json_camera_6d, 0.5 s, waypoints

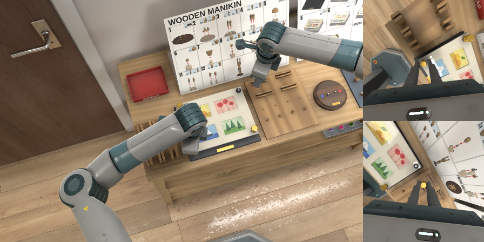R 262 -138 1255, 4 35 93, 41 -86 31, 21. L 38 83 1217, 5 34 94, 10 -94 34, 29. Base. Camera 1233, -5 -35 -94
{"right": {"position": [0.262, -0.138, 1.255], "rotation": [-0.912, -0.367, 0.181, 0.407, -0.861, 0.305], "gripper": 0.021}, "left": {"position": [0.038, 0.083, 1.217], "rotation": [-0.994, -0.076, 0.083, 0.100, -0.936, 0.337], "gripper": 0.029}, "base": [0.000, 0.000, 0.000]}

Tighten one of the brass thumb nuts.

{"right": {"position": [0.245, -0.133, 1.254], "rotation": [-0.933, 0.350, -0.082, -0.356, -0.869, 0.343], "gripper": 0.000}, "left": {"position": [0.038, 0.083, 1.217], "rotation": [-0.994, -0.076, 0.083, 0.100, -0.936, 0.337], "gripper": 0.029}, "base": [0.000, 0.000, 0.000]}
